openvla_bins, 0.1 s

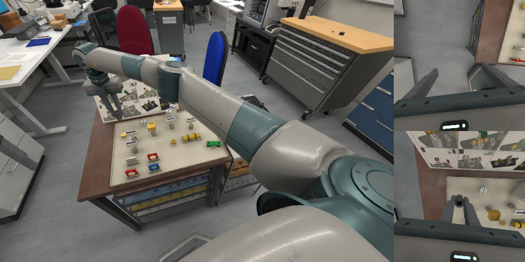R -370 -83 714, 0 67 74, 98 -13 12, 24. L -541 125 422, 0 67 74, 87 -37 34, 128. Camera 1335, 0 -67 -74

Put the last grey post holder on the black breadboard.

143 127 127 128 128 128 0 128 128 128 128 128 128 255
